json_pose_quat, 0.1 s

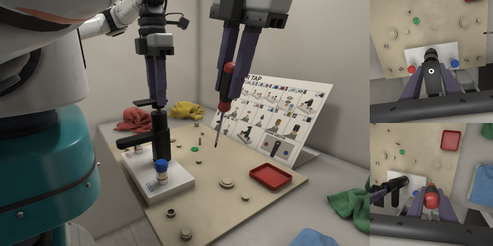R 395 -111 303, 0 21 -98, 0 -98 -21, 29. L 332 99 247, 0 0 -100, 0 -100 0, 41. Base. Camera 117 -397 382, 49 79 -36, 85 -53 -2
{"right": {"position": [0.395, -0.111, 0.303], "rotation": [0.107, -0.994, -0.001, 0.001], "gripper": 0.029}, "left": {"position": [0.332, 0.099, 0.247], "rotation": [0.001, -1.000, -0.001, -0.001], "gripper": 0.041}, "base": [0.000, 0.000, 0.000]}

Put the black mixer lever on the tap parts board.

{"right": {"gripper": 0.000}, "left": {"position": [0.331, 0.099, 0.251], "gripper": 0.001}}
